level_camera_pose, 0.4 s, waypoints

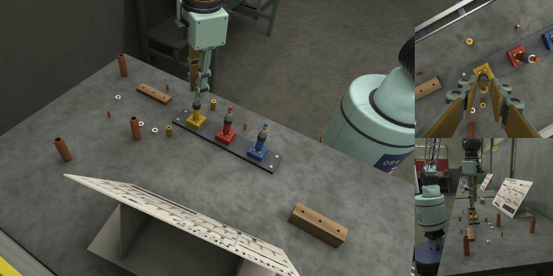R 7 538 643, 0 100 0, 40 0 -92, 27. Base. Camera 699, 5 76 65, 100 -6 0
R502634411500600500540500408027 B500500500

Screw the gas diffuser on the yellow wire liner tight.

R502634411500600500589500453027
